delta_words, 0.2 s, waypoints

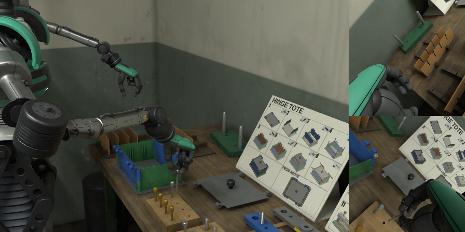R 7 532 1136, 0 100 0, 77 0 64, 4, tips 15 37 124, 24 56 125, 6 55 125, -10 41 57, -22 41 52. L -194 463 1763, 0 100 0, -100 0 1, 31, tips 15 -24 124, 23 -70 125, 6 -70 125, -10 -40 66, -21 -39 59. Base. Camera 664, 0 31 95, 100 0 0

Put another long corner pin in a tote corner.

R up 21 away 1 close 4t502512496i498495498m500494497r500501499l500500499 L right 0 close 1t500500500i500500500m500500500r500499500l500500500
